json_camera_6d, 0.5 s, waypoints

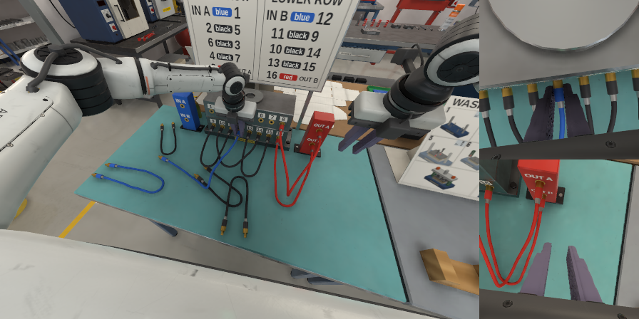R 297 -34 431, 8 37 92, 96 22 -18, 25. L -3 -111 651, 8 37 92, 96 22 -17, 15. Base. Head 10 52. Camera 1366, 0 -62 -79
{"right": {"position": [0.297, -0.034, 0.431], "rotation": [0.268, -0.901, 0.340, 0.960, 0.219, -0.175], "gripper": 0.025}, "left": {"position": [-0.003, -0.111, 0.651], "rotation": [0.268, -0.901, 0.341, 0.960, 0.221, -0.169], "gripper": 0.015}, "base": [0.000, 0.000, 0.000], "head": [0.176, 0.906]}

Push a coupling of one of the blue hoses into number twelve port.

{"right": {"position": [0.297, -0.034, 0.432], "rotation": [0.268, -0.901, 0.342, 0.960, 0.219, -0.175], "gripper": 0.025}, "left": {"position": [-0.003, -0.108, 0.649], "rotation": [0.266, -0.908, 0.324, 0.960, 0.220, -0.173], "gripper": 0.000}, "base": [0.000, 0.000, 0.000], "head": [0.175, 0.905]}
